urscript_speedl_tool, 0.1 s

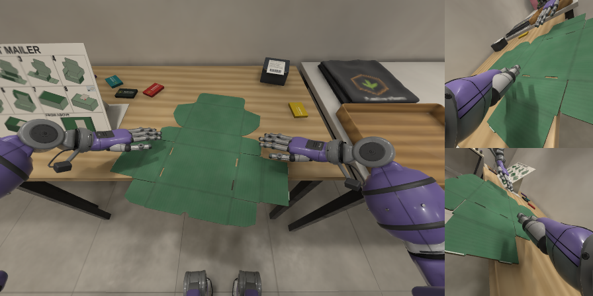R 204 466 270, -22 97 14, -82 -26 52, 30, tips 56 104 74, 27 144 96, 5 153 102, -18 145 98. L -289 462 290, 13 99 3, -77 12 -63, 30, tips 55 -104 74, 27 -144 96, 4 -153 102, -18 -145 97. Base. Head 0 55. Camera 1260, 0 82 57, 100 0 0

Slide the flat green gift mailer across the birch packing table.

speedl(in_tool([0.126, -0.036, 0.027, 0.00, 0.00, 0.00]), a=5) # right
rq_move(176) # right
set_thumb([0.000, 0.000, 0.000]) # right
set_index([0.000, 0.000, 0.000]) # right
set_middle([0.000, 0.000, 0.000]) # right
set_ring([0.000, 0.000, 0.000]) # right
speedl(in_tool([-0.036, 0.057, 0.029, 0.12, 0.01, 0.75]), a=5) # left
rq_move(176) # left
set_thumb([0.000, 0.000, 0.000]) # left
set_index([0.000, 0.000, 0.000]) # left
set_middle([0.000, 0.000, 0.000]) # left
set_ring([0.000, 0.000, 0.000]) # left
set_base([0.000, 0.000, 0.00])
set_head([0.00, 0.00])
